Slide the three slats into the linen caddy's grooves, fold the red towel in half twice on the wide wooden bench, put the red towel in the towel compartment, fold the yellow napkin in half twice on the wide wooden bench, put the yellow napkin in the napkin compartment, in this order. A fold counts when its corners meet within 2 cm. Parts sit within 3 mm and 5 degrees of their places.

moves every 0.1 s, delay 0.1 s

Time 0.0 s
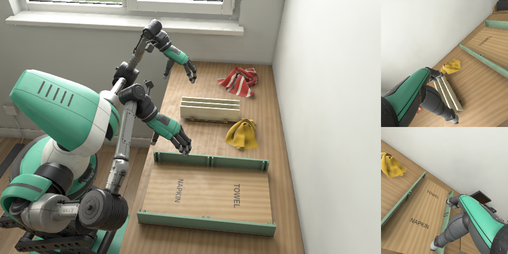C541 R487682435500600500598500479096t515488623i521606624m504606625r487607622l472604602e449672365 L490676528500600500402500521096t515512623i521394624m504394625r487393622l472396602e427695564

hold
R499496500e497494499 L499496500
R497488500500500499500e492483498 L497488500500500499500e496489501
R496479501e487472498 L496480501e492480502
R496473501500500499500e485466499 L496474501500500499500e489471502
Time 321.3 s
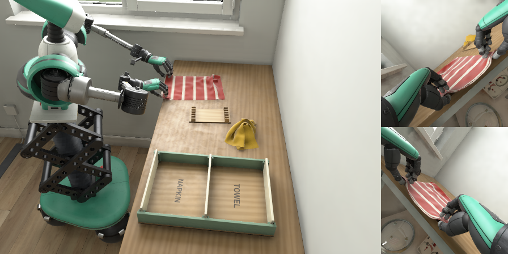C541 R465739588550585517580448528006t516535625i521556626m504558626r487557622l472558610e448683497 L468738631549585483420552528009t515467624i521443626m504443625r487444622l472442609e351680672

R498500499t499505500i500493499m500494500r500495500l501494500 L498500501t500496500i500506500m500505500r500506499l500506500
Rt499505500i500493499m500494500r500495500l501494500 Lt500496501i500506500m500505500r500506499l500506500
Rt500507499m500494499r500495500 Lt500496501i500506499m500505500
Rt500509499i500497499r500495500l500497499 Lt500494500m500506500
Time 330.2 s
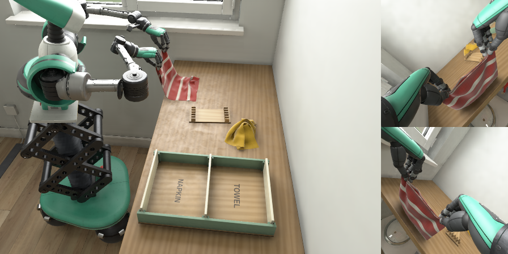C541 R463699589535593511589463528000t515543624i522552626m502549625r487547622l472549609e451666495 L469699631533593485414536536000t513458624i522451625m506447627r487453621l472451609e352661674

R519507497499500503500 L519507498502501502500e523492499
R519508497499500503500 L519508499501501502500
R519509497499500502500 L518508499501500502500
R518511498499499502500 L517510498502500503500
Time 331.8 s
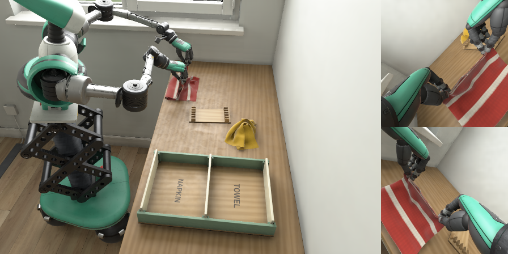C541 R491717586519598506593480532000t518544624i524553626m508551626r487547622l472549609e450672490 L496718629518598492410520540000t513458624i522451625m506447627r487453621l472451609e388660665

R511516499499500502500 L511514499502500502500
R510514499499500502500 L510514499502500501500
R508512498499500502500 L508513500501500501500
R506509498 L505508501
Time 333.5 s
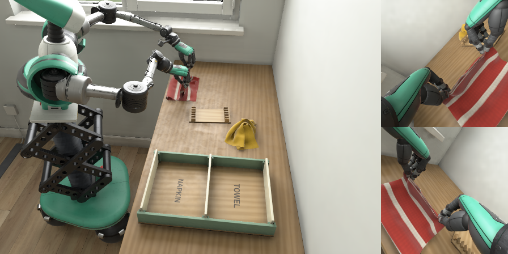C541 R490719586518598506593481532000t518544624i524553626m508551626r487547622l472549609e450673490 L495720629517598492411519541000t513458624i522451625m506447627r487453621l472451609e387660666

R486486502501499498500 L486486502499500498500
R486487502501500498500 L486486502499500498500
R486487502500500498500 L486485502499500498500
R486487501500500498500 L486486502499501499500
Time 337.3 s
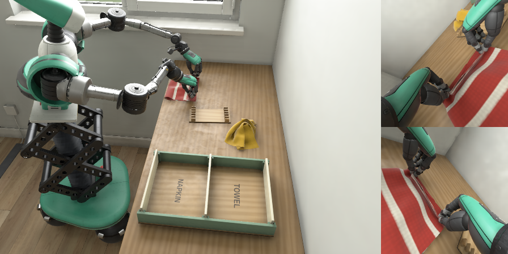C541 R501736585506600502593493536000t518544624i524553626m508551626r487547622l472549609e449678494 L507735627506600497411506545000t513458624i522451625m506447627r487453621l472451609e403667653

R503502500t501528485i495480491m497491495r500503500l500503501 L502500500t506470485i497516492m499512493r500497501l500498500
R504501500500500500500t498511495i497490496m497496497r500505500l500504500 L504500499500500499500t503486495i498506497m499506496r500496501l500497500
R504500501500500499500t497493500i498504499m498506499r501507499l500509500 L504500499t502504500i499492500m499496498r500489501l500491500
R503499501t497497501i498500499m499502500r500504500l500504500 L503499499500500499500t503501501i499497500m501501498r500496500l500496500
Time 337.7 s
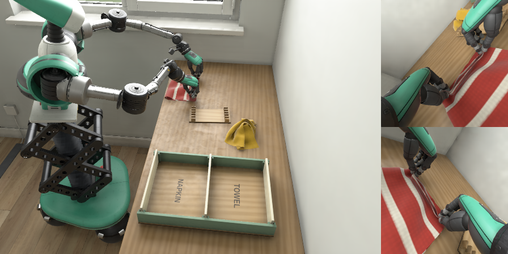C541 R502737586506600503593493536000t517543624i523553627m505551625r487550622l472552609e449679495 L508735627506600497411507545000t512458624i521449626m504446627r487450622l472448609e404668652

R504498501500500499500t498491501i497505498m499508500r500508500l500507500 L503498498t504507500i499493499m500496498r500492500l500493500
R504498501t499494500i498503498m499504500r500504501 L504498498499500499500t503505500m500498499r500498500l500497500
R504499501500500498500t500491500i499508500m500508500r500509500l500507500 L504498498t502511500i500490499m500492500r500492500l500492500
R504499501t500499500i500502501m500501500r500502500l500503500 L504498498499500499500t500503500i500497500m500497500r500497500l500497500
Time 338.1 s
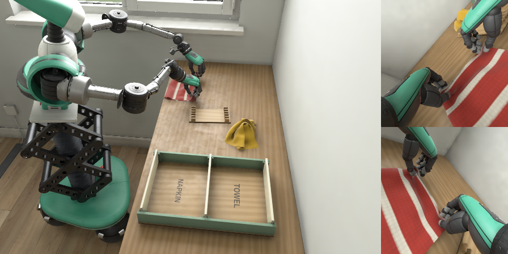C541 R505736586508600503593491536010t515534624i520559624m504559625r488558622l472560609e449678495 L510735627507600496411508545009t516465624i520441625m504442625r487442622l472440609e405669651

R503497501501500498500t500495500i501506501m500505500r500507500l500507500 L503496498499501498500t499506500i501494500m500493500r500493500l500493500
R503495501t500498500i501502500m500502500r500503500l500504500 L503495499t499502500i500498501m500496500
R503494501501500498500t500492500i500508500m500508500r500508500l500508500 L502495499499500498500t499508500i500492500m500491500r500491500l500491500
R502494501501500498500t500499500i500501500m500502500r500501500l500501500 L502495499499500497500t499503500i500498500m500497500r500497500l500497500
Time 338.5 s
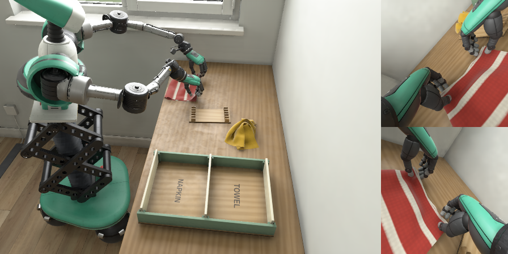C541 R506735587510599504593489536019t515530625i521564625m504564625r488564621l472567609e449678495 L511733626510599495412511545021t515471624i521435625m504435625r487434622l472433610e405669651

R502495500501500498500t500494500i500505500m500506500r500506500l500505500 L503494500t500507500i500494500m500493500r500493500l500493500
R502494500501500498500t500499500i500501500m500501500r500501500l500501500e502495498 L502493499499500498500t500502500i500498500m500498500r500498500l500498500
R499490500501500497500t500493500i500507500m500507500r500507500l500507500 L499491499498500497500t500507500i500493500m500493500r500493500l500493500
R495486500501500497500t501499500i500501500m500501500r500501500l500501500 L495489500498500497500t500503500i500498500m500498500r500498500l500498500
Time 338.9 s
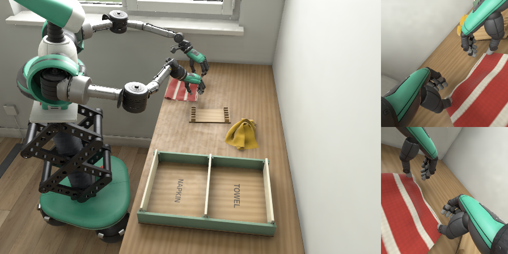C541 R507732587514599506592485536028t514525625i521568625m504569625r488569622l472571609e450677494 L512730626513599493412515545032t515476624i521430625m504429625r487429622l472427610e404669653

R492484500501500497500t501494500i500506500m500506500r500506500l500506500 L492486502499500497500t500507500i500493500m500493500r500493500l500493500
R490484499501500497500t500499500i500501500m500501500r500501500l500501500 L491486501499500497500t500503500i500498500m500498500r500498499l500498500e489491511
R491484499501500496500t500493500i500507500m500507500r500507500l500507500 L491487501498500497500t500507500i500493500m500493500r500493499l500493500
R492486499501500497500t500489500i500510500m500510500r500510500l501509500 L493488501498500497500t500509500i500491500m500491500r500491500l501494500
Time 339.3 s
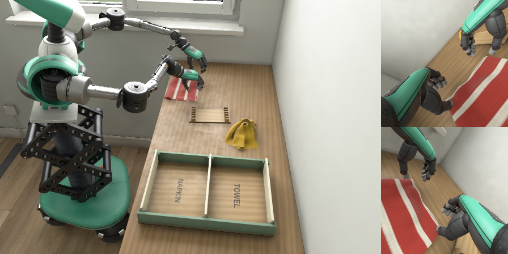C541 R504726587518598507591480536036t515522625i521572625m504573625r488573622l472575609e450675491 L509725626517598492413519545042t515482624i521425625m504424625r487424622l472422610e399666657

R495492500t500488500i500511500m500511500r500511500l500511500 L496494501l501494500
L498498500l500495499
R500500500500500500500
Lt500501500
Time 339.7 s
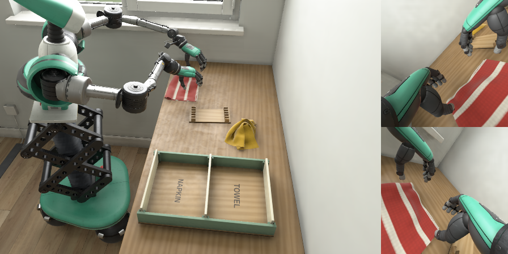C541 R502723587520598508591478535059t515510625i521584626m504584625r488584622l472586609e450674490 L508723627519598490413522544059t515490624i521416625m504416625r487415622l473414609e397665659

Ll500499500
R498499500 L498499500
R495499501500500499500t500499500i500501500m500501500r500501500l501501500 L496499500499500499500t500501500i500499500l500499500
R491499503501500498500 L491499500499499498500
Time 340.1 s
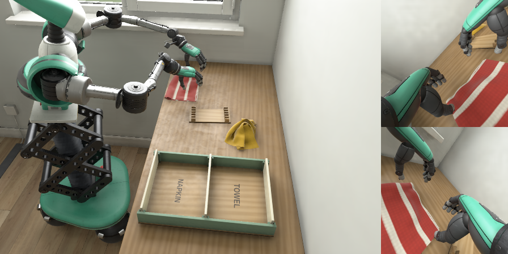C541 R501723587521597508591478536060t515509625i521584626m504584625r488585622l472587609e450674490 L507723626520597490413522544060t515491624i521416625m504415625r487415622l473413609e397665659

R486500504501501497500t500498500i500502500m500502500r500502500l500502500 L486499501499499498500t500502500i500498500m500498500r500498500l500499500
R481500505501501496500 L482498502498499497500
R477499507502501496500t500498500i500502500m500502500r500502500l500502500e500501502 L479497502498499496500t500502500i500498500m500498500r500498500l501501501
R475499507502501496500r500502500 L477497501498500496500l500500501
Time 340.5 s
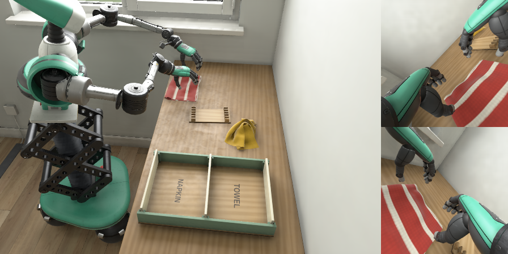C541 R494723589526596510590472534063t515507625i521586626m504586625r488586622l472589609e450675490 L500722627525596488414527542064t515492624i521414625m504414625r487413622l473412609e389664665

R475498507501501495500t500498500i500502500m500502500r500502500l500502500 L476498501497500496500t500502500i500498500m500498500r501498500l500499500e475496513
R476499507501501495500i500502500r500502500 L475499501497499496500l500498499
R476499507502501495500t500497500i500503500m500503500r500502500l500502499 L476498500498499496500t500502500i500498500m500498500r500498500l500496499
R475502507502501495500r500502500 L475500501498500495500t500502500m500498500r500498500
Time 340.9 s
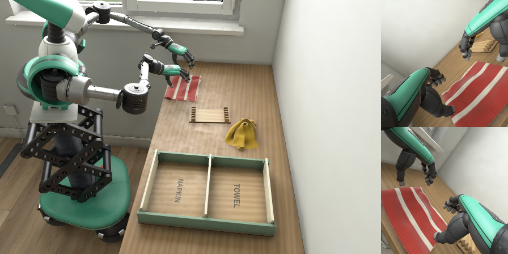C541 R482722592534593513588463531069t515505625i521589626m504589625r487589622l473589609e450677492 L489721627532593485416536540068t515494624i521412625m504412625r488411622l473412609e378663670

R475506507501501495500t500497500i500502500m500503500r500503500l500504499e498505510 L474503502497500495500t500502500i500498500m500498500l499495499
R477511506501501495500r500502500 L476510501497500496500t500502500i500498500m500498500r500498500
R480515504502500495500t500498500i500502500m500502500r500502500 L479515500497500496500t500502500i500498500m500498500r500498500l499497499
R485519502502500496500l500502499 L482520500498500496500t500502500i500498500l500498499
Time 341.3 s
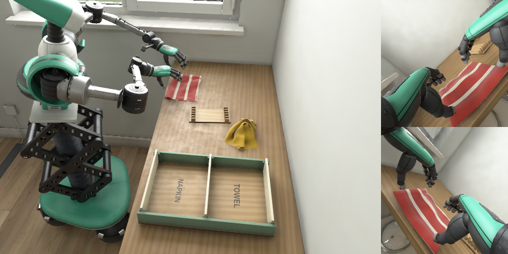C541 R474726594541590514585457530073t515503625i521590626m504591625r487591622l472593608e448681496 L480725628538591482418542539072t515496624i521410625m504410625r488409622l472407608e367665673

R489518502501500496500i500502500m500501500r500501500 L485520500498500496500t500502500i500498500m500498500r500498500
R491520501501500497500t500499500r500501500e497509506 L489522501498500497500l500499500
R492523500501500498500 L491524501499500498500
R495524500 L495525501499500498500
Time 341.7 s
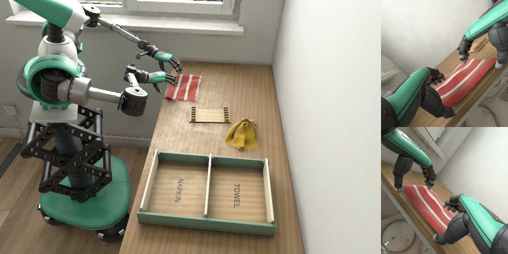C541 R470735595545588516583452529075t515502625i521592626m504592625r487592622l473594607e447686498 L475735628543588480420547537075t515498624i521408625m504408625r488407622l472406607e362672673

R498523500500500499500 L498523500
R499519500 L499522501
R500515499e498504503 L500516500
R500510500 L499511500
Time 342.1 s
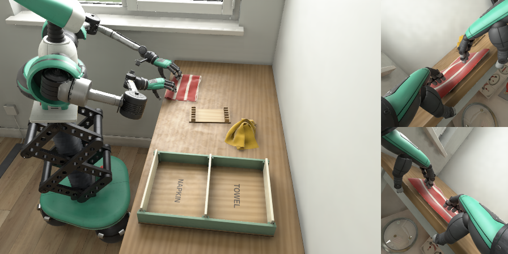C541 R469744595546588516583452529075t515501625i521592626m504592625r487593622l473594607e445690499 L474743628543588479421548537075t515498624i521408625m504408625r488407622l472406607e360682671

R500506500 L499506499
L500503499
R500501500
hold
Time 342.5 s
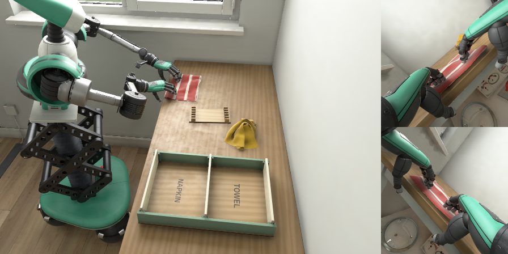C541 R469746595546588516583452529075t515501625i521592626m504592625r487593622l473594607e445691500 L474745628544588479421548537075t515498624i521408625m504408625r488407622l472406607e360683671

hold
R500500500 L500501500
L500502500
R498501500 L497502500
R496500501 L495500501
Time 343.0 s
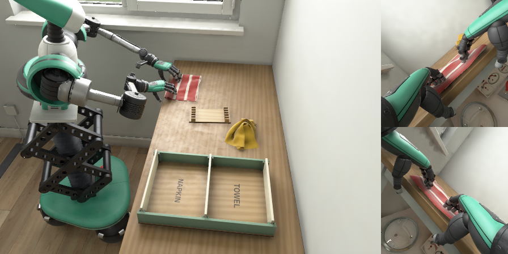C541 R469746595546588516583452529076t515501625i521593626m504592625r487593622l473594607e445691500 L474746628544588479421548537076t515498624i521407625m504407625r488407622l472406607e360684670

R495500501 L495499501
R496500500 L495500500
R496500500 L495500500
R496500500 L494500500
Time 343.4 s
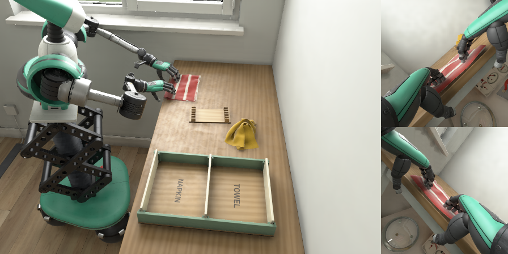C541 R467746595546588516583452529076t515501625i521593626m504592625r487593622l473594607e445691500 L472746628544588479421548537076t515498624i521407625m504407625r488407622l472406607e358684671

R496500501 L494500500
R496500501 L495499501
R497500500i500499500
Rm501500500 L499500500
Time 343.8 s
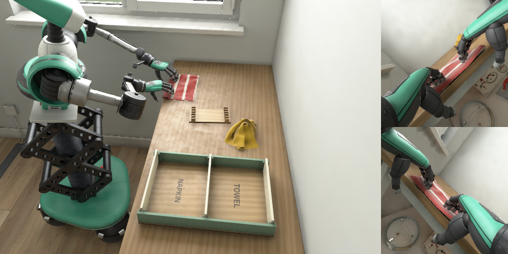C541 R466746595546588516583452529076t515501625i521593625m504592625r487593622l473594607e444692501 L470746628544588479421548537076t515498624i521407625m504407625r488407622l472406607e356683671

hold
hold
R499500500 L498500499
R498500501 L497501500
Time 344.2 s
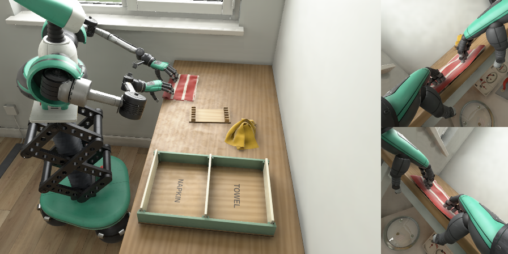C541 R466746595546588516583452529076t515501625i521593625m505593625r487593622l473594607e444692501 L469746628544588479421548537076t515498624i521407625m504407625r488407622l472406607e356683671

R497500501m500499500 L496501500
R496500500 L495500501
R495500500 L495500501
R495500501i499498499 L495500501m500501501
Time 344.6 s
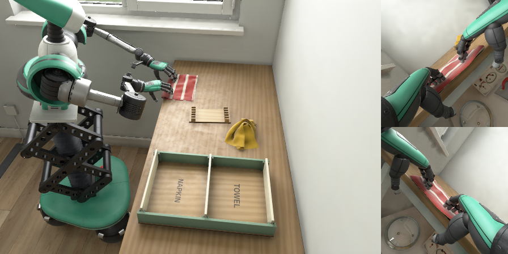C541 R464746596546587516583452529076t515501625i521593625m504593625r487593622l473594607e444692501 L467746628544588479421548537076t515498624i521407625m504407625r488407622l472406607e354683671

R496500501m499499500 L495501501i500502501
R496500501 L495501501
R496500501i500499500 L494501500m501502500
R496500501i500500501 L494501500
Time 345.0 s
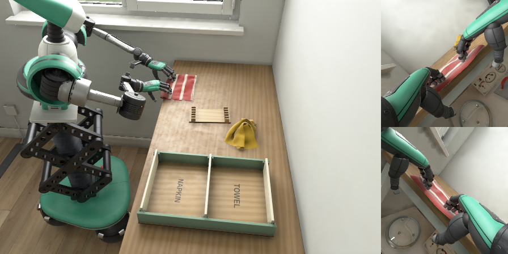C541 R463746596546587516583452529075t515501625i520591624m503593625r487593622l473594607e444693502 L465746629544587479421548537077t515498624i521407626m504406626r488407622l472406607e352683671

R495500500 L495501500m501503500
R495500500i501500501e501498502 L495501501i500503500
R496500500 L494501501m500503500
R497500501m501498500 L494501501
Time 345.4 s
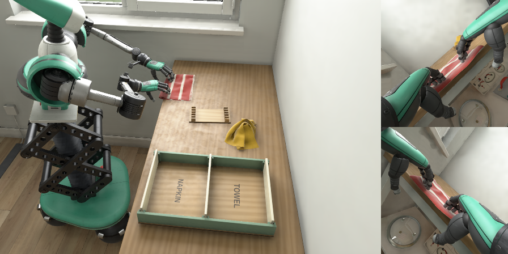C541 R461746596546587516583452529076t515501625i521592625m503593625r487593622l473594607e444693503 L463746629544587479421549537076t515498624i521407626m505407626r488407622l472406607e350683671

R497500501 L495501501
R497500500t500499499i500501500m501500500r500501500 L495500501t500501500i500501500m500501500r500499500l500499500
R498498500501500498500 L496498500499500499500
R499495500501500496500t500498500i500502500m500501501r500502500l500501500 L498496500498500497500t500502500i500499500m500499500r500498500l500499499
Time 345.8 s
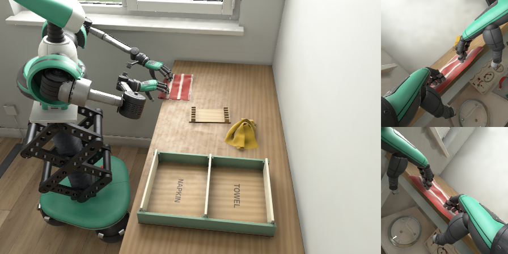C541 R459746596547587516582450528077t515501624i521593626m505593625r487593622l473594607e443693503 L461745629544587479421549537076t515499624i521408626m504408625r487407622l472405607e348683671

R499494500501500495500m500502500 L499495500498500495500i500498500
R500494500502500495500t500498500i500502500r500502500l500502499 L500494501498500495500t500502500i500497500m500497500r500498500l500497499
R504496500 L504496500
R508498499501500498500m500502500r500502500l500502499 L510498499499500498500t500502500i500498500m500497500r500498500
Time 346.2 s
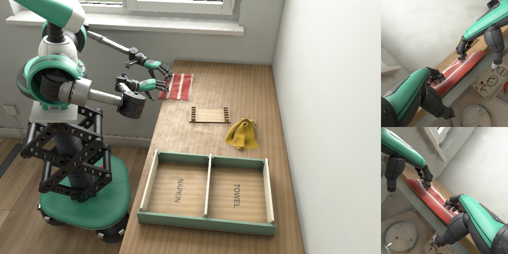C541 R460743596552583518579445527081t515499624i521595626m504594625r487595622l473594608e443693503 L462743629549584477424555535080t515501624i521406626m504406626r487405622l473405607e344688669

R511499499i500501500 L514499498
R511499499500500499500t500499500i500501500l499504498 L514499498500500499500i500498500l500498499
R510499499500500499500i500501500r500501500 L513498498500500499500
R510500499501500498500t500498500i500502500m500502500r500502500l499504498e502496499 L512499497499500498500t500501500m500499500r500499500
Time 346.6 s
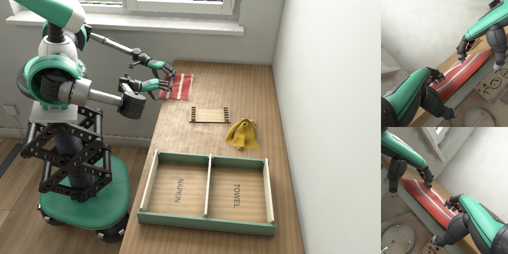C541 R465743596554582519578443527083t514497624i521596626m504596625r487597622l473594607e444692502 L469743628551582476426557535084t514502624i521403626m504404626r487403622l473404606e349691668

R510499500i500501500 L512499497i500499500
R509499500500500499500r500501500 L512500498
hold
L502500500
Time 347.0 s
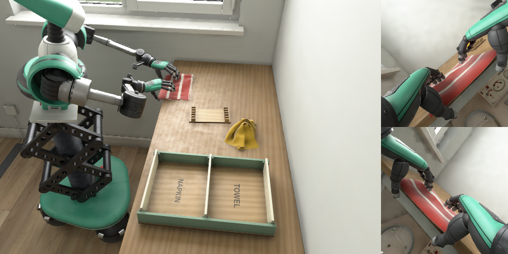C541 R468743596555581519577442527086t514496624i521597626m504598625r487598622l473595607e445691502 L473743627552582475426558535086t514503624i521402626m504403626r487403622l473404606e352694667

R500499500
hold
hold
R501498500t501503501r500498500l500502499 L500498500t501498500r500501500l499499500
R501497499t501508501i500497500m500499500r500497500l500501500 L501496500t501493501i500503501m500501500r500503500l500501500
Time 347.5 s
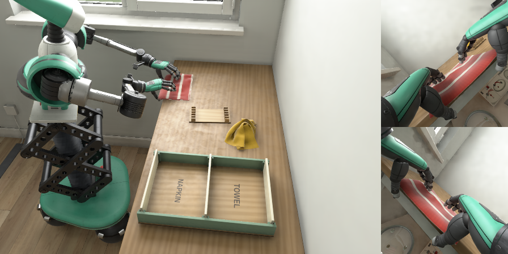C541 R469743596555581519577442527085t515497624i521597626m504598625r487598622l473595607e445691502 L473743627552582475426558535085t515503624i521402626m504403626r487403622l473404606e352693667

R501496499500500501500t500503500i500498500m500498500r500499500 L501495500t500498500i500502500m500502500r500501500
R501496499t500505500i500498500r500496500l499499500 L501495500t500495501i500502500m500501500r500504500l500503501
R501496499t500517500i500491501m500494500r500495500l500497501 L500496501501500501500t500483501i500508501m500505500r500504500l500502501
R500496499500500501500t500503500i500496500m500496500r500496500l500498501 L499496501t500497500i500502500l500504502
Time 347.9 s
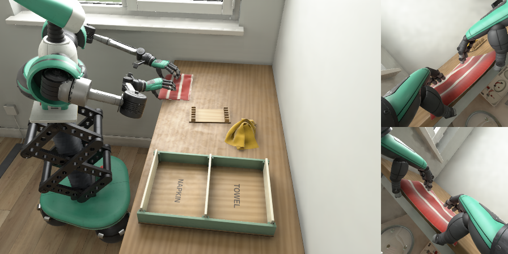C541 R469741596554582519577443527078t515502625i521595626m504596625r487594622l472594607e445690501 L473741628552582475426557535078t515498625i521405626m504405626r487406622l473406607e353691668

R500497499i500497500m500495500r500496500l500498501 L499496502501500501500t500501499i500502499m500505500r500504500
R499497499499500501500t500496499i500499499m500495500r500495500l500496501 L499497501t500505499i500502499m500505500r500504500l500505502
R499497499499500502500i500497500l500496501 L499497500500500501500t500500499i500502499m500505500r500504500l500503501
R499497499t500504500i500497500m499495500r500495500l500496501 L499497500500500502500t500497500i500505500m500505500r500504500l500504501
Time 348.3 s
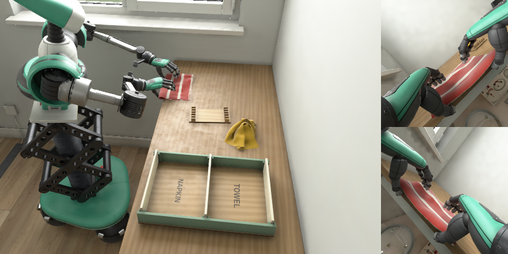C541 R469740595553583518578444527067t515506624i521589626m505589625r487588622l473590609e445689500 L473740628551583476425556535070t515495625i521410625m504411626r487411622l473410609e353688669

R499497500500500501500t500503500i500499500m499499500r500496500l500496500 L500496501t500497500i500505500m500504500r500504500
R499497500t500511500i500495500m500497500r500496500l500496500 L500497500501500501500t500494500r500506500l500504499
R500497499499500501500t500501500i500499500r500498500l500498500 L499497500t501480498i500510500m500505499
R500498499t500503500i500496500m500495500r500496500l500497500 L500496501501500501500t500498500i500504500m500505500l499498499
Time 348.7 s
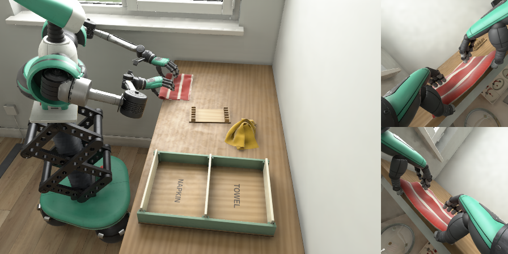C541 R468739595551584518579445527057t515513624i521585626m504586625r487584622l473585609e446689500 L472739628549584477424554536059t515490625i521415625m504416626r488417622l473417610e354685671

R500498500500500501500i500496500m500495500 Lt500499500m500502500r500503500l499502499
R500497500500500501500t500504500m500495500r500495500l500495500 L500497500t500496500i500505500m500504500r500508500l500507500
R500497500500500501500i500495500m500495500l500497500 L500497500500500501500t500499500i500503500m500502500r500502500l500501500
R500497500500500501500t500504500i500498500m500499500r500495500l500496500 L500497501t500496500i500503500r500505500l500503500e504490503
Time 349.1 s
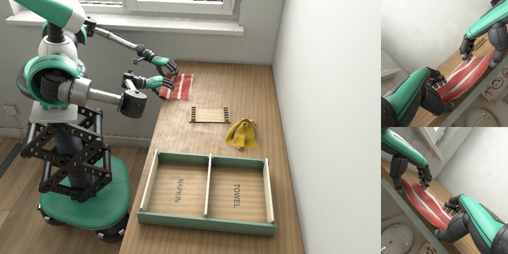C541 R469738595550585517580447528049t515515624i521580626m504579625r487579622l473580609e446688499 L472737629548585477423553536044t515481624i521423625m504421625r488423622l473421609e355683671

Rt501513498i500493499m500496499r500496500l500496500 Lt500503500m500501500r500499499l500499500
R500499499t500502500i500498500m500499500r500498500l500498500 Ll500501500
Rt500498500r500502500l500502500 Lr500498500
hold
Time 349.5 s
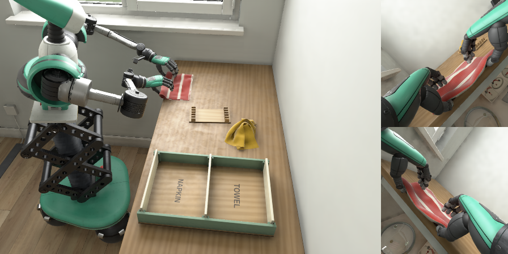C541 R468737595550585517581448528041t515520624i521576626m504577625r487576622l473578609e446688499 L472737629548585477423553536046t515483624i521423625m504422625r488423621l473420609e356681672

Ri500501500
hold
Rt500503500i500497500m500496500r500497500l500497500 Lt500496500i500504500m500504500r500504500l500503500
R499500500t500506500i500496500m500498500r500494500l500493500e500497502 L499500500t500494500i500503500m500501500r500506500l500506500
R498501499t500501500i500499500m500499500r500497500l500498500 L498500500t500499500i500501500r500502500l500501500
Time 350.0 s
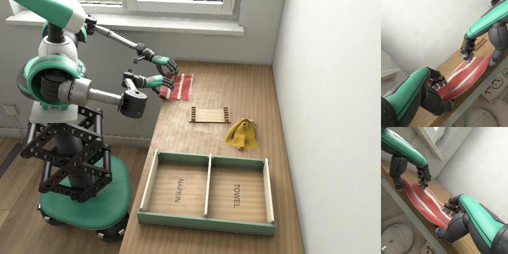C541 R468737595550585517581447528042t515518624i521576626m504576625r487576622l472578609e446688499 L472737629547585477423553536043t515482624i521425625m504424625r488424622l473421609e356681672

R497501499t500504500i500495500m500495500r500496500l500496500 L498500501t500496500i500504500m499504500r500504500l500503500
R497502498t500507499i500495499m500497499r500495500l500496500 L497502501t500496500i500505500m500506500r500506500l500504500
R498501499t500499500i500499500m500499500r500498500l500499500 L498501502t500496500m500505500r500506500l500504500
R498501499t500503500i500496500m500496500r500495500l500496500 L498500501t500496500i500505500m500505500r500506500l500504500
